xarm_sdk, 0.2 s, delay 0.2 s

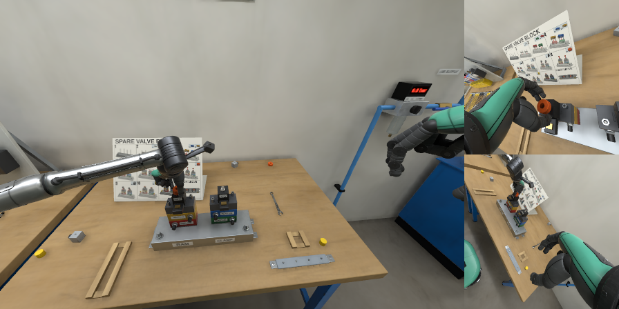R 271 -328 444, -1 -1 -100, 86 50 -1, 54, tips 15 13 124, 24 81 125, 6 81 125, -10 40 66, -21 39 60. L 534 121 221, 2 -1 -100, -86 -52 -1, 38, tips 15 -21 124, 23 -74 125, 6 -74 125, -10 -40 66, -21 -39 59. Base. Camera 115 -11 601, 85 -10 -52, -11 -99 1
right.set_servo_cartesian([271.0, -328.5, 444.1, -179.4, 0.2, 120.1])
right.set_gripper_position(475)
right.move_thumb(15.3, 12.5, 124.3)
right.move_index(23.6, 81.1, 125.2)
right.move_middle(6.2, 81.2, 124.8)
right.move_ring(-9.8, 40.1, 66.0)
right.move_little(-21.5, 39.4, 59.5)
left.set_servo_cartesian([534.0, 120.9, 221.2, -179.5, -1.1, -58.9])
left.set_gripper_position(337)
left.move_thumb(15.0, -21.1, 124.1)
left.move_index(23.5, -74.3, 125.2)
left.move_middle(6.5, -74.0, 125.2)
left.move_ring(-9.5, -39.7, 65.6)
left.move_little(-21.2, -39.4, 59.0)
base.move(0.0, 0.0, 0.0)

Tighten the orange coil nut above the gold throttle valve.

right.set_servo_cartesian([270.8, -328.2, 444.4, -179.4, 0.2, 120.1])
right.set_gripper_position(479)
right.move_thumb(15.4, 12.6, 124.3)
right.move_ring(-9.9, 40.2, 65.4)
right.move_little(-21.3, 39.4, 59.5)
left.set_servo_cartesian([532.9, 120.7, 221.4, -179.1, -0.1, -37.9])
left.set_gripper_position(223)
left.move_thumb(15.1, -27.0, 124.4)
left.move_index(23.5, -66.2, 125.2)
left.move_middle(6.5, -65.7, 125.2)
left.move_ring(-9.5, -39.7, 65.8)
left.move_little(-21.6, -39.4, 59.3)
